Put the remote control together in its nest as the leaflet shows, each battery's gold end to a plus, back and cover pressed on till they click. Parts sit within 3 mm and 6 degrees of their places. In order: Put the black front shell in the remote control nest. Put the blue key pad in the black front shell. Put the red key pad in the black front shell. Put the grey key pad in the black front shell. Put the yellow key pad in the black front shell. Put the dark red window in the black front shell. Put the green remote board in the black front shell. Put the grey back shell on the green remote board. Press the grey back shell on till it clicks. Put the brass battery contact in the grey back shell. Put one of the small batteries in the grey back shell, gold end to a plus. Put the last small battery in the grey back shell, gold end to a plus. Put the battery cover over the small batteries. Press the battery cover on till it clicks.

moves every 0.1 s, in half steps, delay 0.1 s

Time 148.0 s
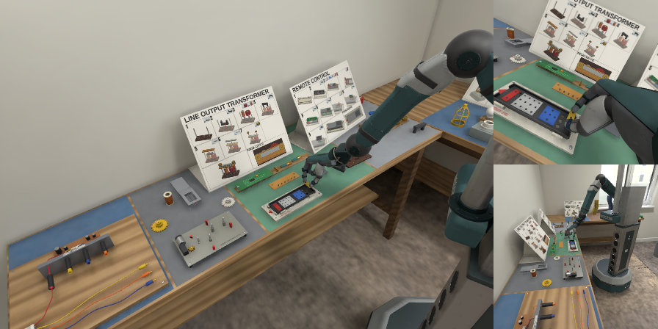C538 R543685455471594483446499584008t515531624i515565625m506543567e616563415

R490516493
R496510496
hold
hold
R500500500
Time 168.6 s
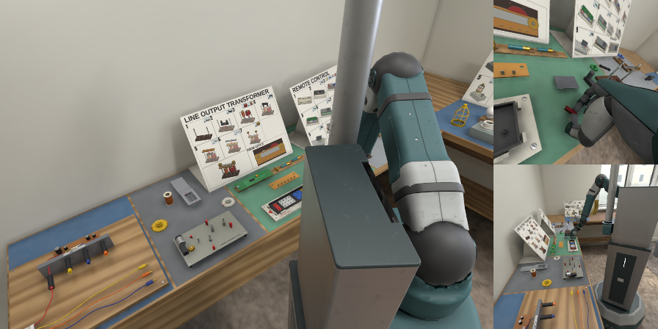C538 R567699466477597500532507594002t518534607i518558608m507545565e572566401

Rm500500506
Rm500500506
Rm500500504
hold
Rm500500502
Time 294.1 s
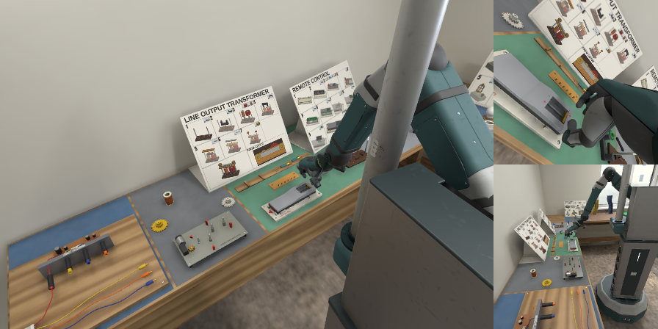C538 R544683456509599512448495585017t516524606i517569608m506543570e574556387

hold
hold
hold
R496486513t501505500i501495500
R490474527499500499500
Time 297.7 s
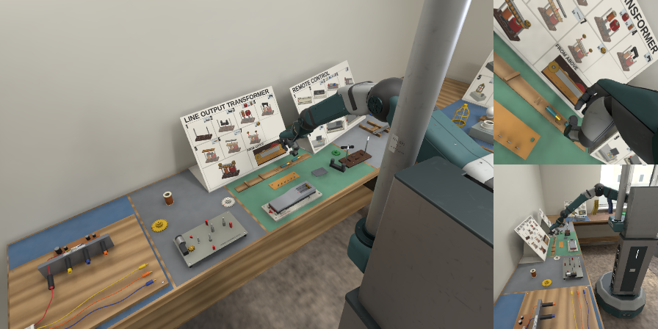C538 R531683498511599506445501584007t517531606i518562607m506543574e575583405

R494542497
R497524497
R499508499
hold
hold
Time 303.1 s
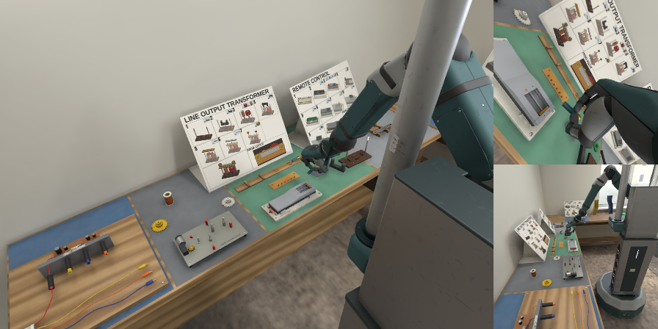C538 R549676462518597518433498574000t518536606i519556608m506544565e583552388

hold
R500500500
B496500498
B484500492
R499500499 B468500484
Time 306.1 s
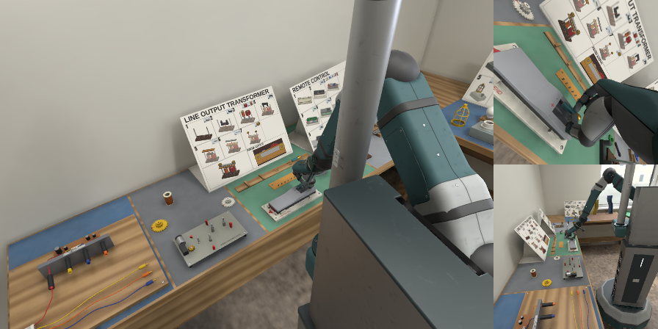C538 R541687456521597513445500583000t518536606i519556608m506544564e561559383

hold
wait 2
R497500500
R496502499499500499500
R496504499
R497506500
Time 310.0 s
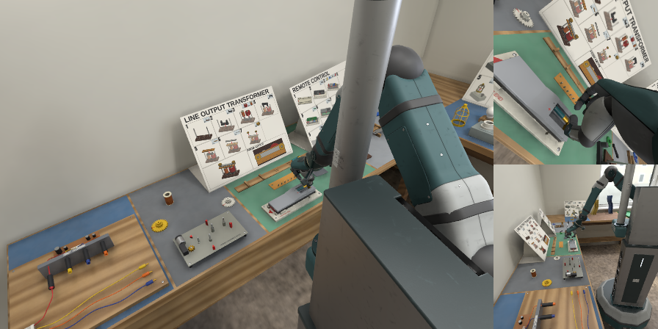C538 R539683455520597513444501583005t518533606i518562608m506544569e561557381

hold
Rm500500502
hold
hold
R497484514499502501500i499501500
R493472530499504501500
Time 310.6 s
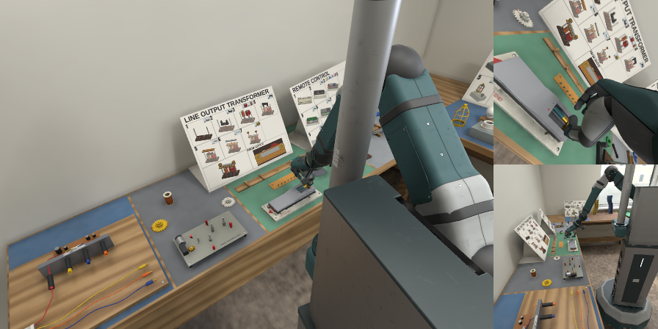C538 R539683455520597512444501583006t518532606i518562607m506543574e561556381

R484472552499506504500
R475484572497508506500
R469492589497508506500
R468492596498510507500
R468492599498510507500
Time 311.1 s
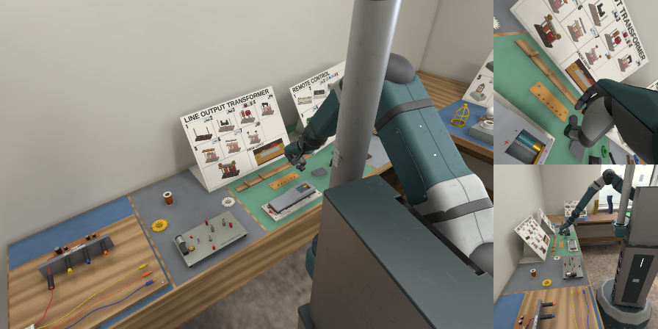C538 R534678472517598509449501586006t518532606i518563607m506544574e560561384

R472492597498510507500
R473494590498510507500
R478496575498508507500
R485496545
R494498517501502501500
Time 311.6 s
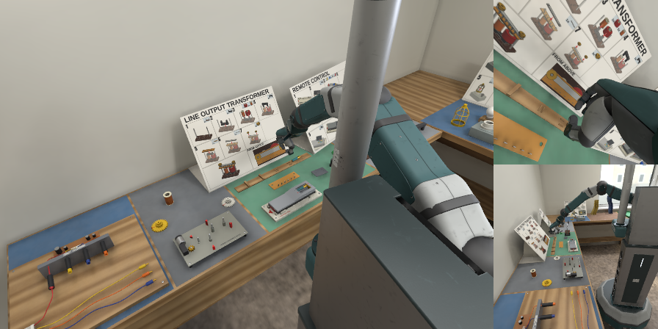C538 R527676495512599504457501590006t518532606i518563607m506544574e558578394

hold
hold
B501500500
B507500503
B519500510
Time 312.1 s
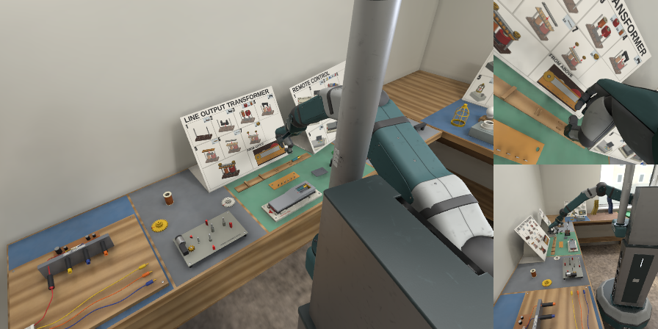C538 R526676496512599505457500590006t518532606i518563607m506544574e558580394

B533501517
B546501523
B555501526
R500500500 B562502530
B565502533
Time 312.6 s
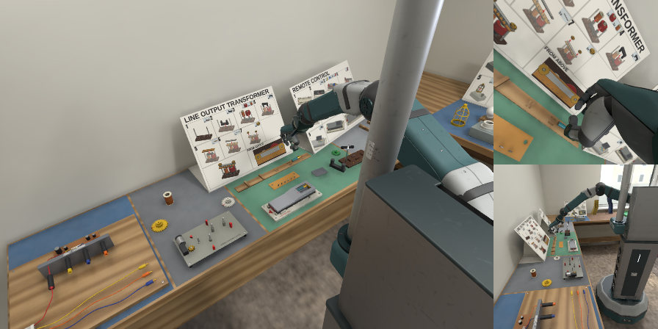C538 R533676500511599506451500587006t518532606i518563607m506544574e570580400

B565502532
B561502529
B553501526
B542501520
B530500515
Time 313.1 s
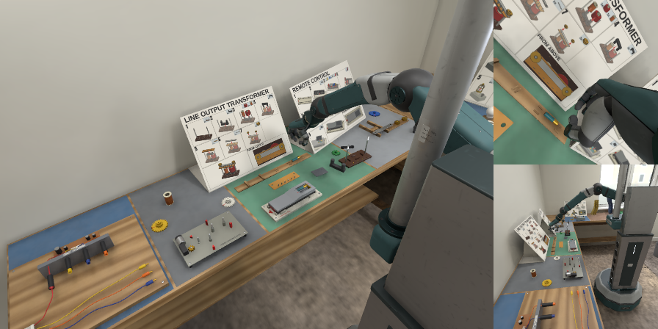C538 R542676507510599507442500581006t518532606i518563607m506544574e589580412

R500500497 B517500509
hold
R499498499
hold
hold
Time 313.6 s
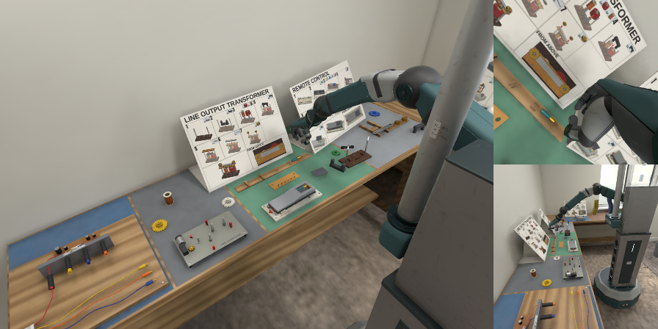C538 R543676508510599507440500580006t518532606i518563607m506544574e594580416

R501504501
R496522504500498500500
R493542507501498499500
R491552506
R493554498500498500500
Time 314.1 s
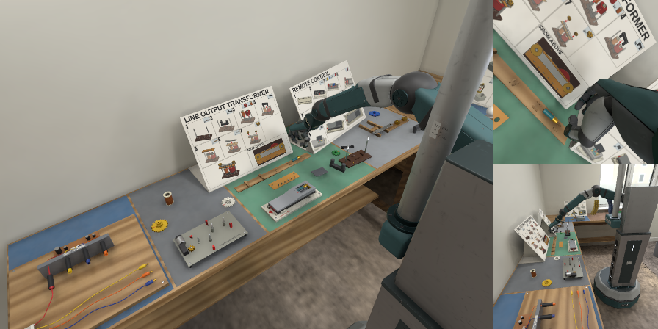C538 R542682509511599508439500579006t518532606i518563607m506544574e593584417

R494548494
R496538496
R496520499
R499508499
hold
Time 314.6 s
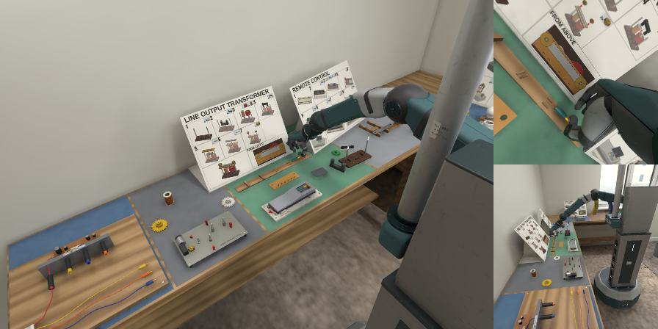C538 R541691509511599508439501579006t518532606i518563607m506544574e592592418

hold
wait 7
R503510500
R504522499
R503526497501500501500
R501524499
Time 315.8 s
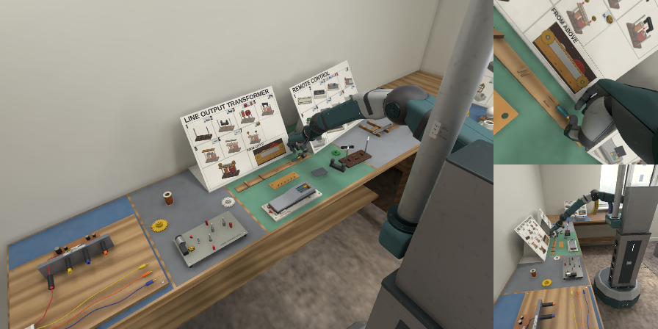C538 R541693509511599508439501579006t518532606i518563607m506544574e592593419

R501518499
R501514499
hold
R500502500
hold
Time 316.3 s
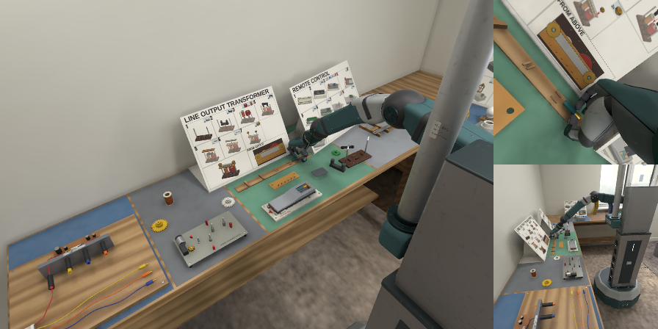C538 R542698508510599508439500579006t518532606i518563607m506544574e592596419

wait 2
Rt500505500i501495500
hold
Ri501495500
Ri500495500
Rt500497500i500499500
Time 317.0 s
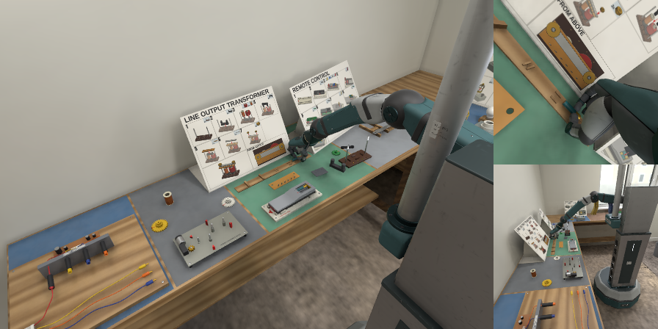C538 R541698508510599508439500579000t518536606i519558608m506544574e592596419

Rt500500498i500498498m500500498
Rm500500497
Rt500504499i500497499m500500497
Rm500500497
Rm500500497
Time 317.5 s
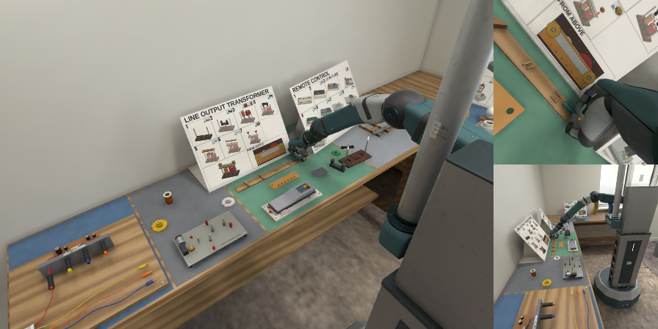C538 R541698508510599508439500579000t518535606i519556607m507544571e592596419

Rm500500497
Ri501497499m500500497
R500498500m500500497
R500496500
R501492501
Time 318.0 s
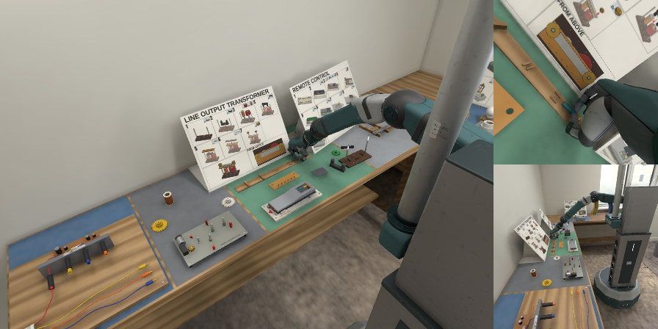C538 R541698508510599508439500579000t518535606i519556608m507544566e592596419

R500486500
R501478499t501504498i500496498m500501499
R500470500
R500458500
R500448500497502500500
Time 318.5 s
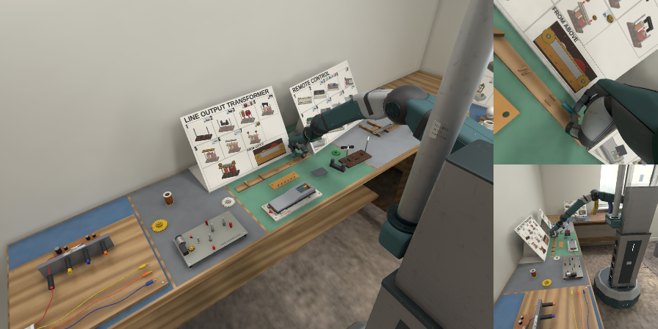C538 R541692509510599509439499579000t518535606i519556608m507545565e592592419

R503436497496504501500
R507440493491510503500
R511452489486518505500
R514472483482524507500
R516484485480526508500
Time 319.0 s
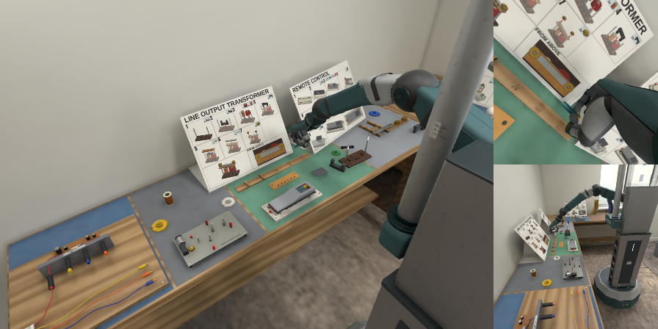C538 R543679506507600500446504584000t518535606i519556608m507545564e594582416

R517492483479528507500
R517496483477530508500
R516498482477532508500
R514496480479532507500
R514496480479532507500
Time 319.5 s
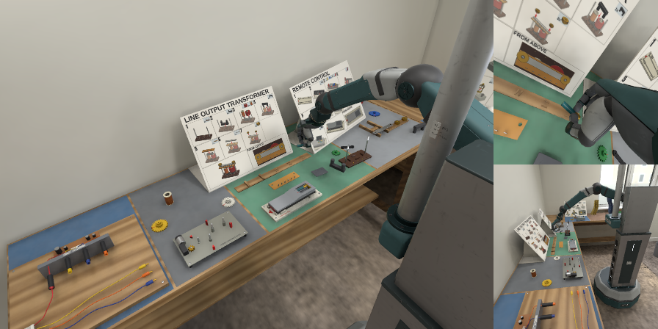C538 R547677501497598481470518594000t518535606i519556608m507545564e595579416

R517498480477534505500
R517498480479534504500
R517496480479534504500
R516498479480534503500
R516498479482534501500
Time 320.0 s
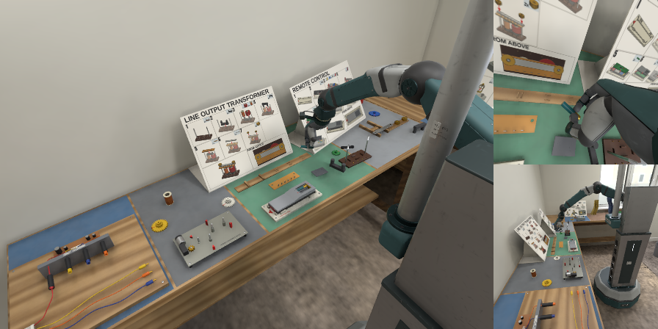C538 R550676496485593465497535594000t518535606i519556608m507545564e597577416

R517498478482534501500
R517498478482534501500
R516498479483534500500
R516498479482534498500
R516498479482534498500
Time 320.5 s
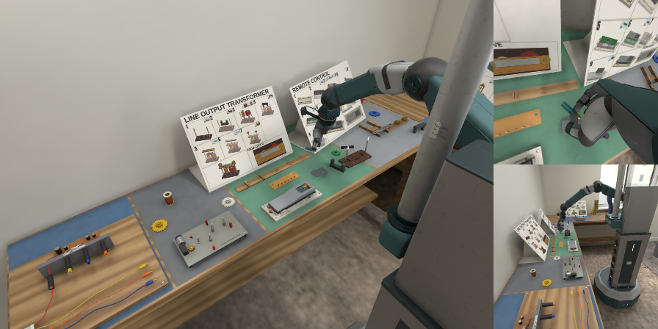C538 R554676490471586458525549584000t518535606i519556608m507545564e598575415

R516498479483534497500
R517496478483536497500
R516496476484536496500
R516496476484534496500
R514498478486534494500
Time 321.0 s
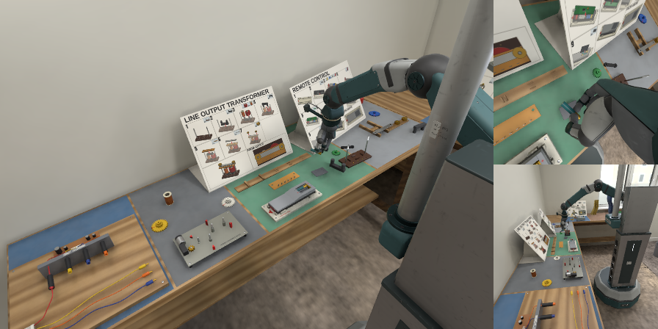C538 R558675483459580457552559561000t518535606i519556608m507545564e599573415

R516498479485534493500
R517498478485534493500
R516498476486534491500
R513496476487534490500
R510496476486534489500
